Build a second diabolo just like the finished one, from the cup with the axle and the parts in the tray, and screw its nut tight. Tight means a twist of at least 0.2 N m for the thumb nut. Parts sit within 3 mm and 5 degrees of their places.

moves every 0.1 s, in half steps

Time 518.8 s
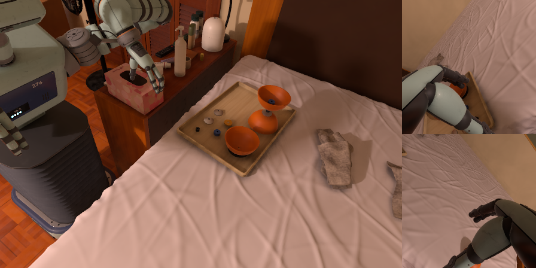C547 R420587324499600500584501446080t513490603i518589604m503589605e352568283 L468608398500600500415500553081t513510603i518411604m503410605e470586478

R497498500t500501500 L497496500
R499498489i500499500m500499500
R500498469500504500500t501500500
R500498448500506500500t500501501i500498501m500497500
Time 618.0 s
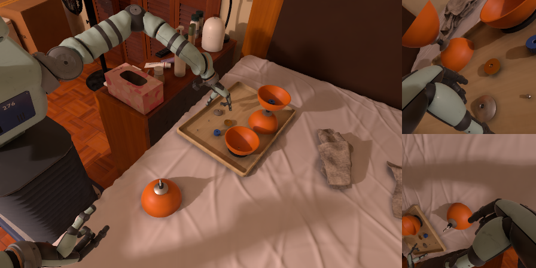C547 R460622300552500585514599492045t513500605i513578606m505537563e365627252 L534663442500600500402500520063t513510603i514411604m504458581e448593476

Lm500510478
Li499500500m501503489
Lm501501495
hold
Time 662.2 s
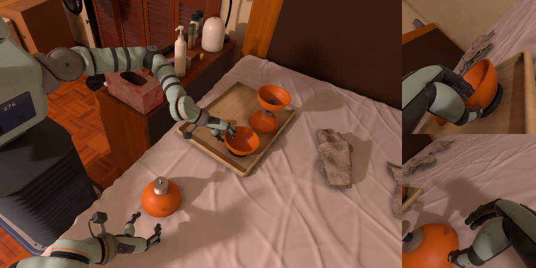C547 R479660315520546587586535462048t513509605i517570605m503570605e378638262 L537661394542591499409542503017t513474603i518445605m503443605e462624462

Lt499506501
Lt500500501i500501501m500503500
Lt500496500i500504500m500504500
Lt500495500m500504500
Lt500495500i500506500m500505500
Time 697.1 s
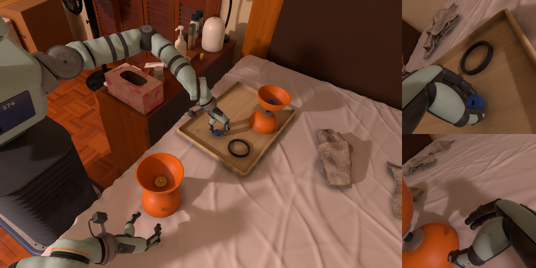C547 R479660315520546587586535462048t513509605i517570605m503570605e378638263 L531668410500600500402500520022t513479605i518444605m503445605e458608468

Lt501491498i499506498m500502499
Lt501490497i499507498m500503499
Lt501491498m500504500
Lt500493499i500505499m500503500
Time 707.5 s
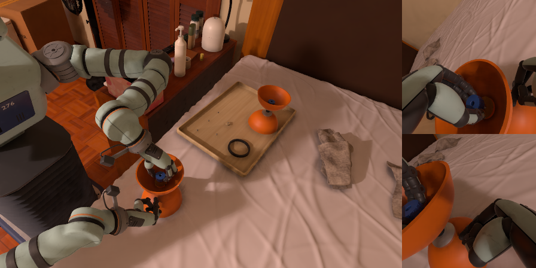C547 R482660331520546587586534462000t518537567i515539604m505537562e385639269 L484641340500600502402500520020t513479605i518446605m504446605e475604418

Ri498509503 L499502502
Ri498507503 L499502502
Ri498511503
Ri498508502 L500500500
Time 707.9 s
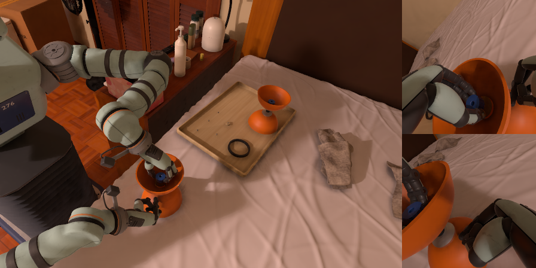C547 R482660331520546587586535462000t518537567i515539604m505537562e385639269 L484642340500600502402500520020t513479605i518446605m504446605e475604418

hold
L499500502
L499500502
L499500502t501491498
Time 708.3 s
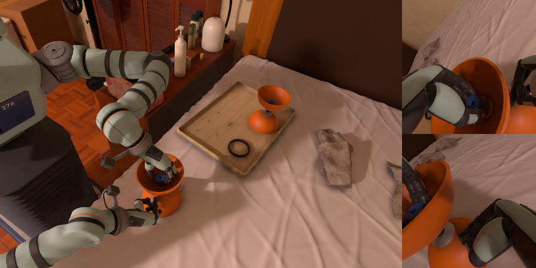C547 R482660331520546587586535462000t518537567i515538604m505537562e385639269 L484643340500600502402500520020t513479605i518446605m504446605e475605418

hold
hold
Ri498510503 L499498502499500502500t501490497i500505499
L499500502497502500500t501489497i500506499m500504498
L500500503497510500500t501491498i500505499
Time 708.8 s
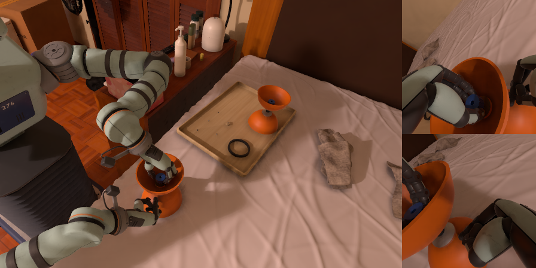C547 R482660331520546587586535462000t518537567i515539604m505537562e385639269 L484643340500600500402500522019t513478604i518446605m503446605e475605418

Ri498511503 L500498503500520500500
L499500502500534500500t500490498i500506499
L499500502500544500500i500506498
Ri498510503 L499500502500546500500e499536528
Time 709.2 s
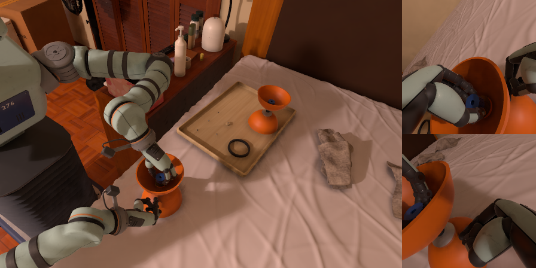C547 R482660331520546587586535462000t518537567i515539604m505537562e385639269 L484643340500600501410500543019t514478604i518446606m503446604e475609424

L499500502500546500500i499507498m500504499
L499500502500546500500
Ri498509503 L499500502499546502500
L500500503499548502500
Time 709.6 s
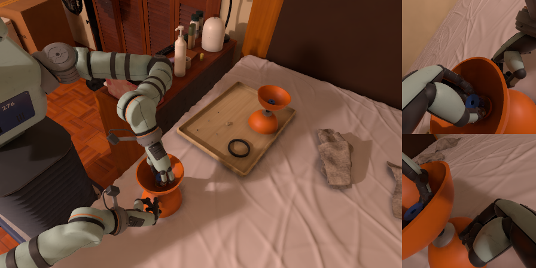C547 R482660331520546587586534462000t518537567i515539604m505537562e385639269 L484643340500600500434500575019t514478604i518446605m503446605e475615430

L499500502500548500500
Ri498511503 L499500502500546500500
L499500502500544500500t498490497
Ri498512503 L499500502500538500500
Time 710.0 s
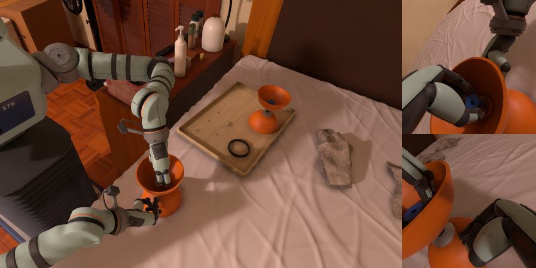C547 R482660331520546587586535462000t518537567i515539604m505537562e385639269 L484643340501600500463500593019t514478604i518446605m503446605e474618433

L500500503500528500500
L500500503500514500500
hold
hold
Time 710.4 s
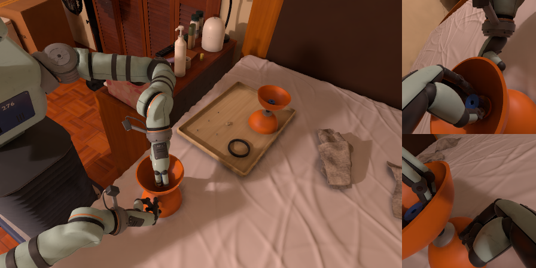C547 R482660331520546587586534462000t518537567i515539604m505537562e385639269 L484643340501600500472500596019t513478604i518446605m503446605e474619433

L499500502500512500500
L499500502500524500500
L499500502500536500500
L500500503500546500500
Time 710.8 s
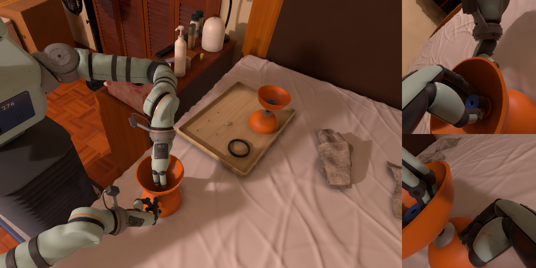C547 R482660331520546587586534462000t518537567i515539604m505537562e385639269 L484643341501600500489500599019t513478604i518446605m503446605e474620433

L500500503502550501500
L499500502502552501500
L499500502500552500500
L500500503500552500500
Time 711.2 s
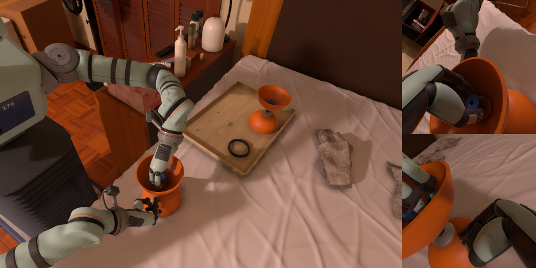C547 R482660331520546587586535462000t518537567i515539604m505537562e385639269 L485643341500600500532500595019t512478604i518446605m503446605e474622428

L500500503500552500500
L502500501500552500500
L502500501500550500500
L499500502500548500500
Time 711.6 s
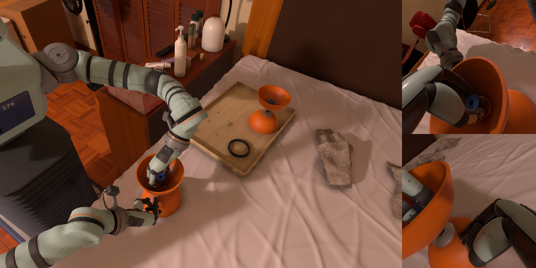C547 R482660331520546587586534462000t518537567i515539604m505537562e385639269 L485643341500600499562501578019t513478604i518446605m503446605e474622420

L499500502501540498500
Ri497511502 L500500500501530498500
L500500500500516500500
Ri497512502
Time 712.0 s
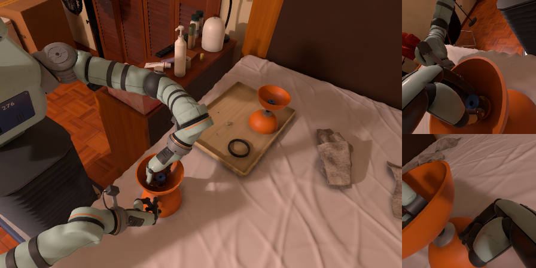C547 R482660331520546587586534462000t518537567i515539604m505537562e385639269 L485643341500600499578501562019t513478604i518446605m503446605e474621415

hold
Ri497513502
hold
L500498500
L499498502t500493499i500505499m500503499
Ri497514503 Lt500498500i500502500m500501500
Lt500501500i500499500m500499500
Lt500501500i500498500
Lt500502500i500498500m500498500
Lt500502500i500497500m500497500
Ri497514503 Lt500506500i500493500m500493500
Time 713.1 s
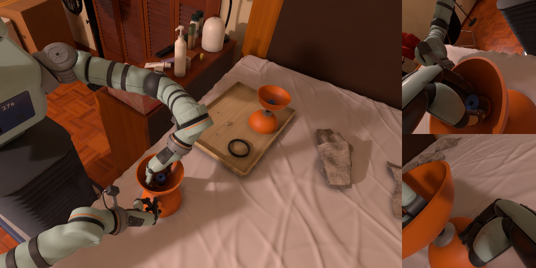C547 R482660331520546587586535462000t518537567i515539604m505537562e385639269 L485643341500600499578500562025t512481604i518443606m503443605e474621415

Li500492500m500493500
Ri497515503 Lt500504500
Lm501497500
hold
hold
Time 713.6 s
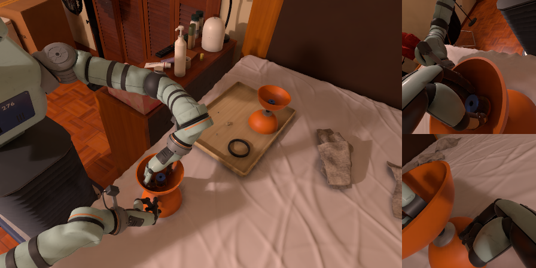C547 R482660331520546587586535462000t518537567i515540604m505537562e385639269 L485643341500600499578500562037t512485604i518436606m504436605e474621415

L500498500502498501500
Ri497515503 L500498500502482501500
L499498502500464500500
L499498502498442499500
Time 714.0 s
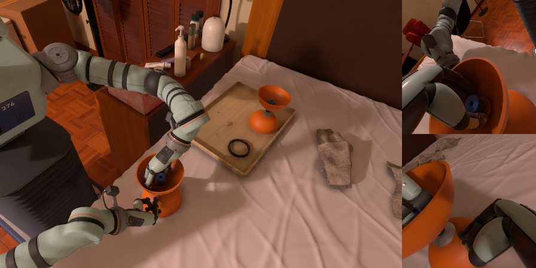C547 R482660331520546587586535462000t518537567i515540604m505537562e385639269 L485643341500600500564500577037t512485604i518436606m504436605e474621418

L500498500500424500500e497516550
L500498500500418500500
L500498500500416500500
Ri497516503 L500498500498416499500
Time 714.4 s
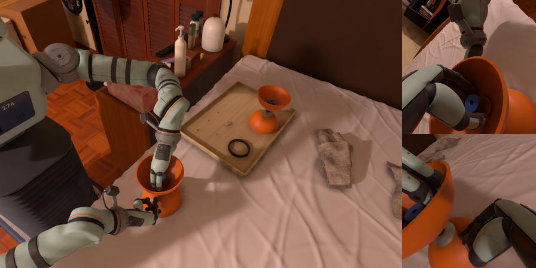C547 R482660331520546587586535462000t518537567i514540604m505537562e385639269 L484643341500600501506499600037t512485604i518436606m504436605e474622430

L500498500498418499500
L500496500499418502500
L500496500499416502500e502480491
L500498500500416500500
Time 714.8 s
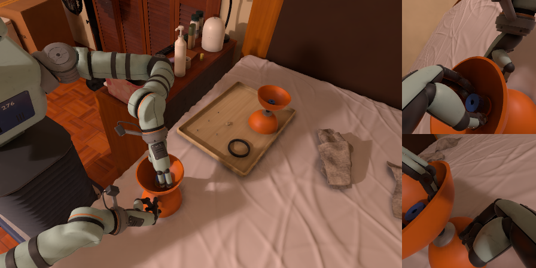C547 R482660331520546587586535462000t518537567i514540605m505537562e385639269 L484643341500600500452500588037t512485604i518436606m504436605e474616433

L498498499500416500500
L500498500500416500500
L502496501500418500500
L500496500501434498500
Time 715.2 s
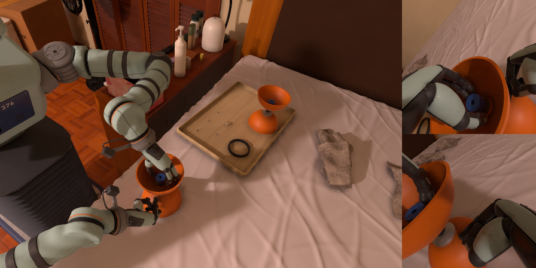C547 R482660331520546587586535462000t518537567i514540605m505537562e385639269 L484643340500600500407500536037t512485604i518436606m504436605e475609424

Ri497516503 L500498500501452498500
L500498500500474500500
hold
hold
hold
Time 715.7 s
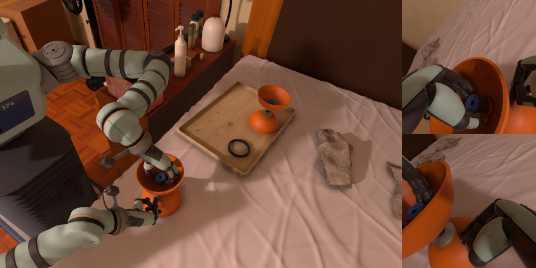C547 R482660331520546587586535462000t518537567i514540605m505537562e385639269 L484643340500600500402500520037t512485604i518436606m504436605e475605418

hold
L502498501
Ri497517503 L502500501
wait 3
Lt500494500i500507500m500505500
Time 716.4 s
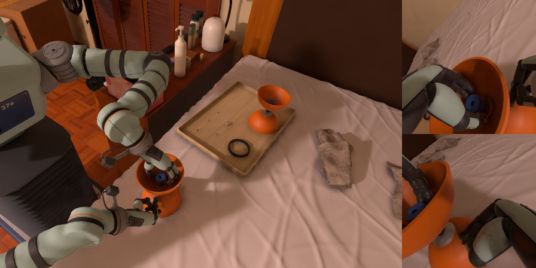C547 R482660331520546587586535462000t518537567i514540605m505537562e385639269 L484643340500600500402500520037t512485604i518436606m504436605e475605419

Lt500489500i500511500m500511500
Lt500495500i500503500m500501500
Lt500499500i500503500m500501500
Li500503500m500503500
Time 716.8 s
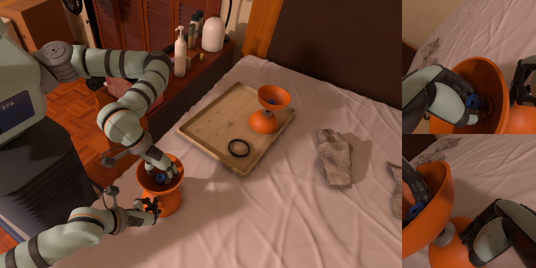C547 R482660331520546587586535462000t518537567i514540605m505537562e385639269 L484643340500600500402500520025t512480605i518443606m504442605e475605419

Lt501496499i500505499m500503500
Lt501490498i499508498m500504499
Lt501485496i499509497m500504498
L500498503500510500500t501488497i499507498m500502499
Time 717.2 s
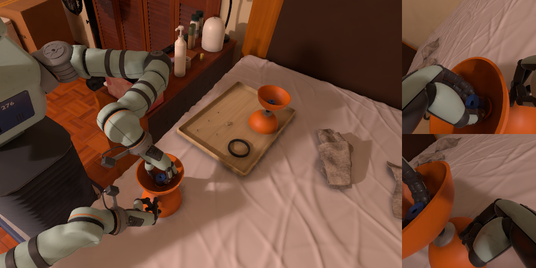C547 R482660331520546587586535462000t518537567i514540605m505537562e385639269 L484643340500600500402500520020t513478604i518446605m504445605e475605419

L500498503500526500500i500508498m500502500
L500498503500548500500t501488497
L499498502502570501500t500487497i500509497m500503499
L499498502500580500500i499510497m500504499
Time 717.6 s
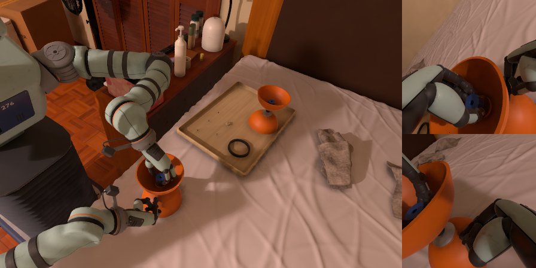C547 R482660331520546587586535462000t518537567i514540605m505537562e385639269 L484643340500600501415499553019t513477604i518446605m504445605e475610426

L499498502498584499500
L499498502499584502500
L499498502499584502500e496536517
L500498503499586502500
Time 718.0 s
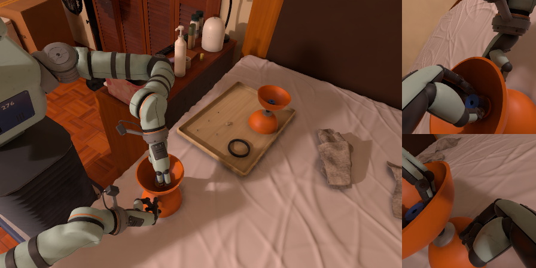C547 R482660331520546587586534462000t518537567i514540605m505537562e385639269 L484643340500600501464499593019t513477604i517446605m503445605e474617433

L500500503500586500500
L502500501498584499500
L502498501500584500500
Ri497516503 L500498503502584501500
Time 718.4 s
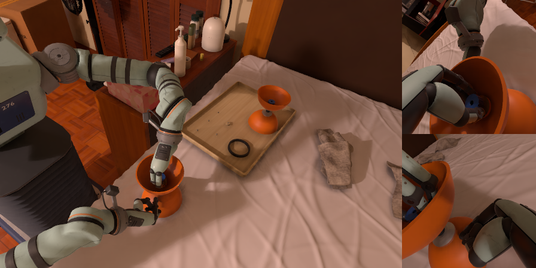C547 R482660331520546587586534462000t518537567i514540605m505537562e385639269 L485643341501600500520500598019t513477604i517446605m503446605e474621428

L502500501500584500500
L502498501500574500500
L502498501500556500500t498488497
L502500501500536500500t500487496i500510497
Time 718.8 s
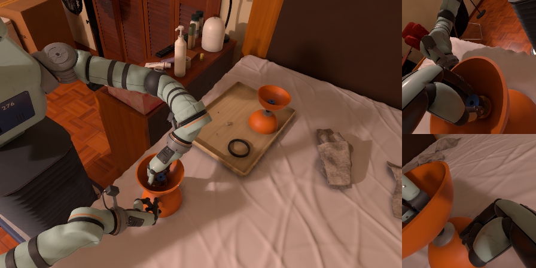C547 R482660331520546587586534462000t518537567i514541605m505537562e385639269 L485643341500600499574501567014t514474604i517449605m503447605e474620417

hold
Ri497514503
L499498502501500498500
hold
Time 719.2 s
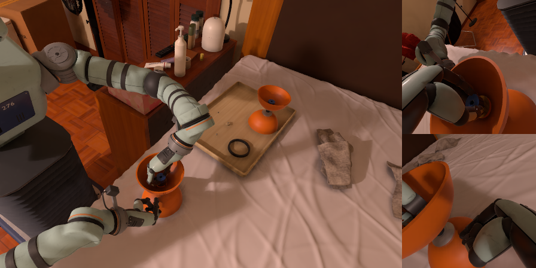C547 R482660331520546587586534462000t518537567i514542605m505537562e385639269 L485643341500600499578501562013t514474604i518449605m504447605e474620415

Ri497516503
Ri497517503 Lt500495499i500504499
Lt500499500i499500500m500500501
Ri497515503 Lt500501500i500499500m500499500
Ri498512502 Lt500501500i500498500m500498500
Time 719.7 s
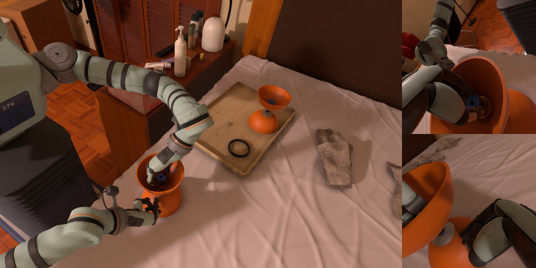C547 R482660331520546587586534462000t518537567i514542605m505537562e385639269 L485643341500600499578500562016t513476604i518448605m504446605e474620415

Lt500502500i500498500m500497500
Lt500502500i500497500m500496500
Ri498511503 Lt500508500i500491500m500493500
Lt499508500m500493500
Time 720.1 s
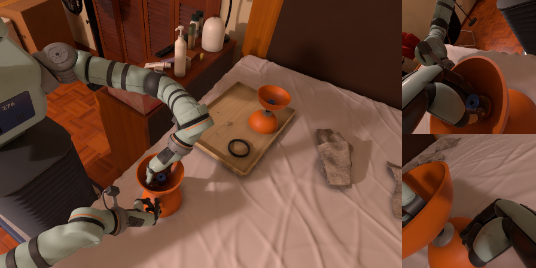C547 R482660331520546587586534462000t518537567i514542605m505537562e385639269 L485643341500600499578500562025t513480604i518442605m503441605e474620415

Ri498510503
Lt499503500i500497500
hold
Ri498510502
L500498500500490500500
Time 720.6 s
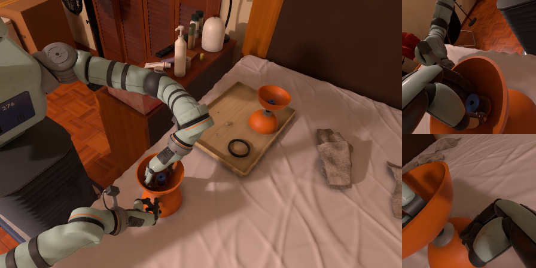C547 R482660331520546587586534462000t518537567i514541605m505537562e385639269 L485643341500600499578500562034t513484604i518438605m503437605e474620415

L499498502500470500500
L499500502500444500500
Ri498509503 L499500502500420500500e497516553
L499498502500406500500
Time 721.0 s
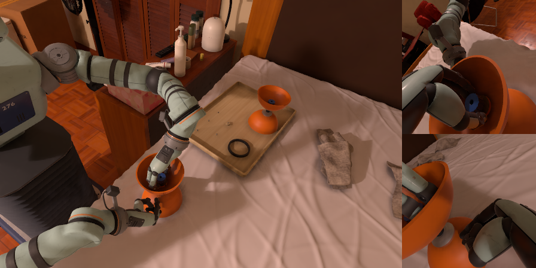C547 R482660331520546587586534462000t518537567i514542604m505537562e385639269 L485644341500600500555499584034t512484604i518438605m504437605e474622424

L497498500500402500500
Ri498508502 L499498502500402500500
L500498500497402500500e500480521
Ri499507501 L500498500497402500500
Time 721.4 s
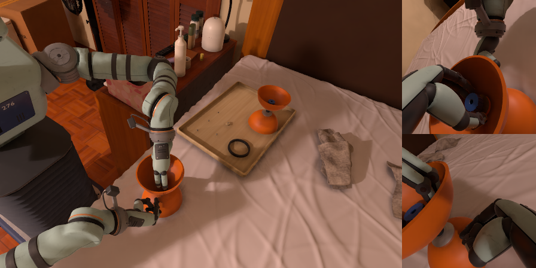C547 R482660331520546587586534462000t518537567i514541605m505537562e385639269 L485644341500600501474499596034t512484604i518438605m504437605e474618433

Ri499506501 L501496498500402500500
L500496497500402500500
Ri499504502 L498496499498402499500
Ri499503501 L497496500500414497500
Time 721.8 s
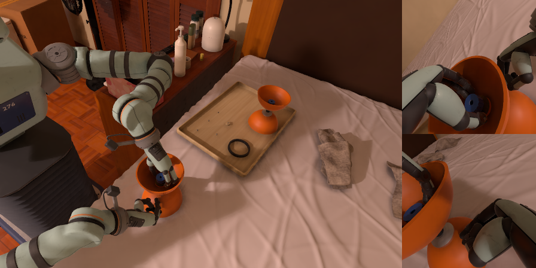C547 R482660331520546587586534462000t518537567i514541604m505537562e385639269 L485644340499600500415500552034t512484604i518438605m504437605e475609426

Ri499501501 L497496500501434498500
Ri499500500 L500496500503458500500
Ri500499500 L500496500501482498500
Ri500499500 L497496500500496500500
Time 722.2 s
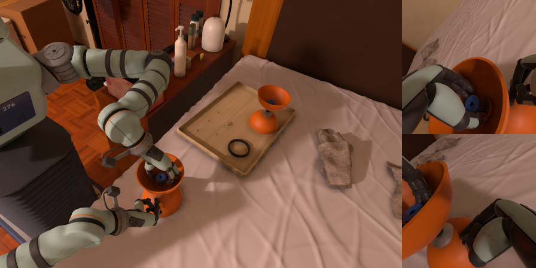C547 R482660331520546587586534462000t518537567i515540604m505537562e385639269 L485643340500600500402500521034t512484604i518438605m504437605e475604419

Ri500498499
Ri500497499
hold
hold
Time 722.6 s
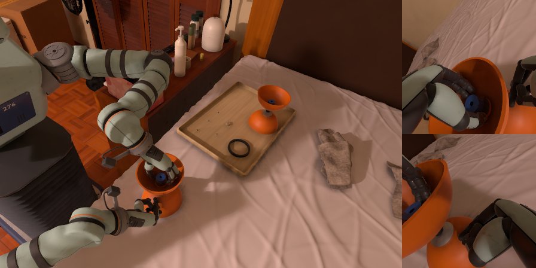C547 R482660331520546587586535462000t518537567i515537603m505537562e385640269 L485643340500600500402500520034t512484604i518438605m504437605e475604418

Ri500497499 L496498502
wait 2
Ri499504502
hold
Ri499505502 Lt500497500i500502500m500502500
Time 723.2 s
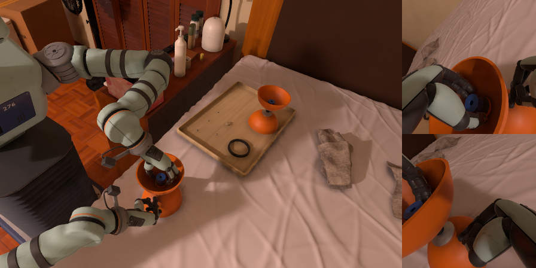C547 R482660332520546587586535462000t518537567i515536603m505537562e385640269 L484643340500600500402500520034t512484604i518438605m504437605e475604419

Ri499505502 L499496502t500492500i500507500m500508500
Ri499506502 Lt500498500i500501500m500501500
Lt501494499i500503499m500502499
Ri499506502 Lt500498500i500503500m500503500
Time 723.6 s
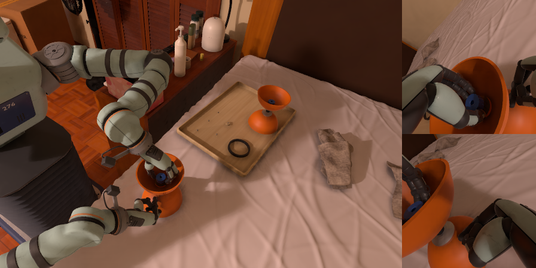C547 R482660331520546587586535462000t518537567i515537603m505537562e385640269 L484643340500600500402500520025t513479604i518441605m504441605e475604419

Ri499505502 Lt500497500
Lt500503501
Ri499506502 Lt500501500
Ri499508503 Lt500495499i500502499
Lt501490498i500505499m500502499
Ri498509503 L497498500500502500500t501494499i500502499m500500499
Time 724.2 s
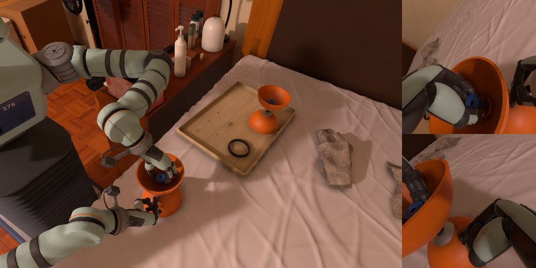C547 R482660331520546587586535462000t518537567i515537604m505537562e385640269 L484643340500600500402500521021t513478604i518445605m504445605e475604419

Ri498509503 L499498502500518500500t501494499i500503499m500502499
Ri498510503 L499498502500536500500t501494499i499504499
L497498500500558500500t500492498i499505499m500503499
Ri498511503 L497498500500576500500i499506499
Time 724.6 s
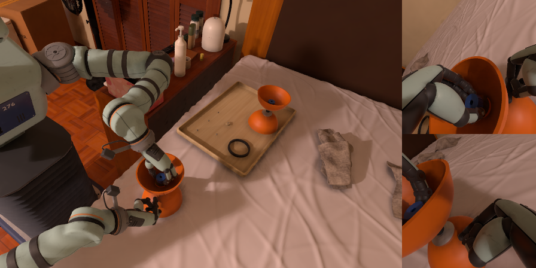C547 R482660331520546587586535462000t518537567i515538604m505537562e385639269 L484643340500600501408500540020t514477604i518444605m503445605e475608424

L496498502499584502500t499491498i500507499m500503499
L496498502499584502500t500490497i500507498m500504499
Ri498512503 L499498502500584500500t500489497i500509498e493538523
Ri498513503 L497498500500584500500t501489497m501505499
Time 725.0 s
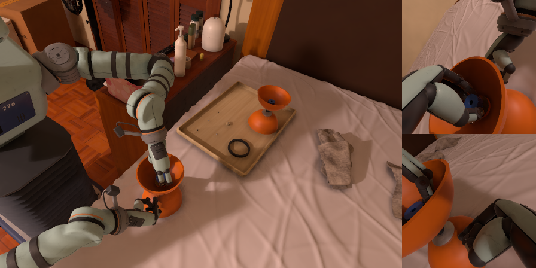C547 R482660331520546587586535462000t518537567i515538604m505537562e385639269 L484643341500600501457499590019t513476604i518445605m503445605e474616433

L497500500500584500500t501488497
L499500502500584500500t501490498m501505499
Ri498513503 L502500501500584500500
L502500501500584500500t500490497
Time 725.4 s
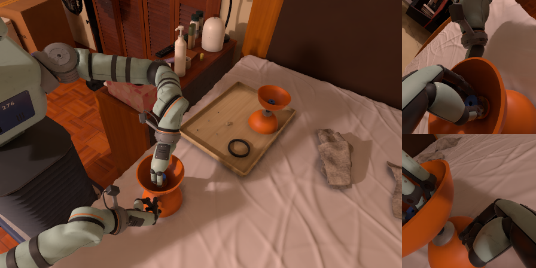C547 R482660331520546587586535462000t518537567i515539604m505537562e385639269 L484643341500600500512500599013t514473604i518449604m504447605e474620430

L499500502500584500500
L499500502500582500500t498491498
Ri498514503 L500498500501568498500t498492498i500504499m500503499
L498498499501548498500t497493498i500503499
